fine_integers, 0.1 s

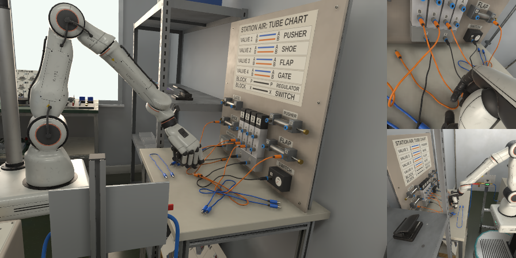R 565 -45 882, 10 21 -97, 56 -82 -12, 10, tips 25 44 155, 25 89 157, 9 62 105, -14 57 94, -31 55 84. Base. Camera 74 -988 1311, 46 85 -24, 88 -46 8
56525,-4534,88182,-28339,-8502,-2369,1018,2455,4416,15495,2501,8914,15677,928,6214,10548,-1369,5668,9371,-3058,5526,8429,0,0,0

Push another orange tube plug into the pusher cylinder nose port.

56399,-4321,87145,-28230,-8560,-2435,970,2466,4417,15495,2496,8888,15674,924,6188,10521,-1374,5665,9363,-3034,5519,8431,-13,4,1
